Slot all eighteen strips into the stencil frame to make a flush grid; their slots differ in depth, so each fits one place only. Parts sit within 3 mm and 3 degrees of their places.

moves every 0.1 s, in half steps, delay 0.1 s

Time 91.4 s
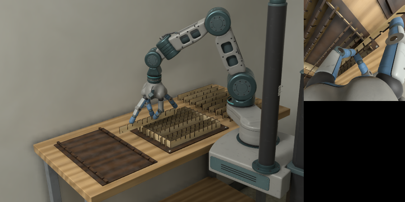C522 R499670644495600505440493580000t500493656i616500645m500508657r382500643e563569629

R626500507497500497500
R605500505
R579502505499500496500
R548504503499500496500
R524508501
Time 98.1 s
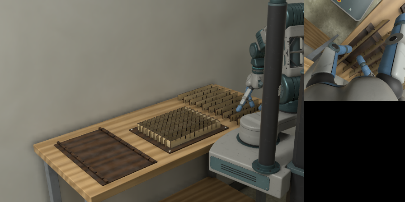C522 R613676672500600500440500580026t500478657i624500638m500522657r376500638e625566617

R500526500t500505500m500496500
R501526499t500505500m500496500
R500520500t500505500m500496500
R499512501t500505500m500496500
Rt500505500m500495500
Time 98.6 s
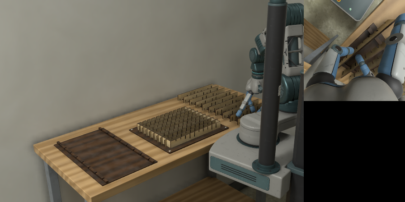C522 R613682672500600500440500580012t500486657i624500638m500517657r376500638e624567621

Rt500505500m500495500
Rt500505500m500495500
R500498500t500504500m500495500
R500488500t500506496m500491495
R500476500t500517488i497500503m500474482r503500503
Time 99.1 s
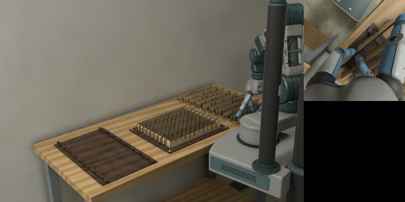C522 R613682672500600500440500580001t500492658i624500638m500512658r376500638e624567622

R501460499t500527479i494500505m500461466r506500505
R499452499t500528478i493500506m500459463r507500506
R492458497500496500500i493500505r507500505
R477468494500488500500i493500505r507500505
R448482487500474500500i493500505r507500505
